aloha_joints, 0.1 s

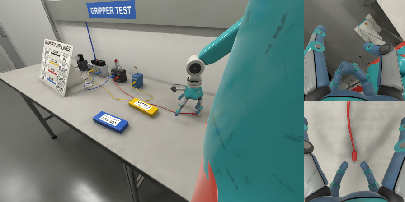R joints 1 83 -49 95 74 -51 134, 211 -572 36, -12 -4 -99, -47 -88 9, 110, tips 0 -95 109, 95 0 109, 0 28 123, -28 0 123. L joints 112 32 -58 74 -69 114 -16, 416 46 599, 0 0 -100, 0 -100 0, 50, tips 0 32 123, 73 0 123, 0 -32 123, 17 0 79. Torso joints 663. Base. Head -57 35. Camera 124 -74 414, 44 -69 -58, -84 -54 0
[1.954, 0.555, -1.015, 1.295, -1.210, 1.987, -0.275, 0.40, 0.000, 0.032, 0.123, 0.073, 0.000, 0.123, 0.000, -0.032, 0.123, 0.017, 0.000, 0.079, 0.019, 1.449, -0.854, 1.662, 1.294, -0.890, 2.338, 0.87, 0.000, -0.095, 0.109, 0.095, 0.000, 0.109, 0.000, 0.028, 0.123, -0.028, 0.000, 0.123, 0.663, 0.000, 0.000, 0.000, -0.999, 0.618]

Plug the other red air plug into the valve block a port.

[1.954, 0.555, -1.015, 1.293, -1.210, 1.987, -0.276, 0.39, 0.000, 0.032, 0.123, 0.073, 0.000, 0.123, 0.000, -0.031, 0.123, 0.017, 0.000, 0.079, 0.021, 1.438, -0.856, 1.653, 1.287, -0.889, 2.338, 0.87, 0.000, -0.095, 0.108, 0.095, 0.000, 0.110, 0.000, 0.028, 0.123, -0.028, 0.000, 0.123, 0.663, 0.000, 0.000, 0.000, -0.998, 0.618]
